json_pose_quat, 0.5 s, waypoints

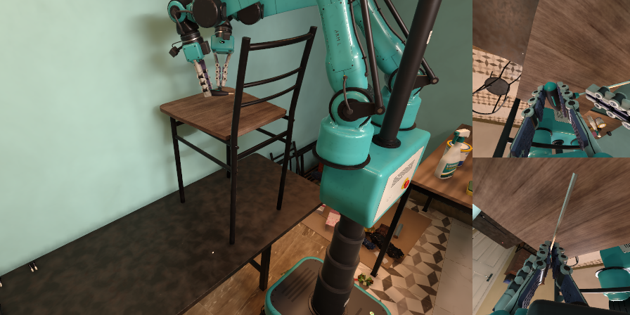R 510 261 1351, -30 33 -90, -71 -70 -3, 4. L 476 349 1351, -17 -20 -97, 65 -76 4, 25. Camera -308 926 1675, 63 -57 -53, -67 -74 0
{"right": {"position": [0.510, 0.261, 1.351], "rotation": [0.100, -0.899, 0.373, 0.206], "gripper": 0.004}, "left": {"position": [0.476, 0.349, 1.351], "rotation": [0.063, 0.930, 0.343, -0.115], "gripper": 0.025}}

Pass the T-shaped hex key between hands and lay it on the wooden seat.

{"right": {"position": [0.509, 0.261, 1.352], "rotation": [0.103, -0.900, 0.369, 0.206], "gripper": 0.000}, "left": {"gripper": 0.057}}
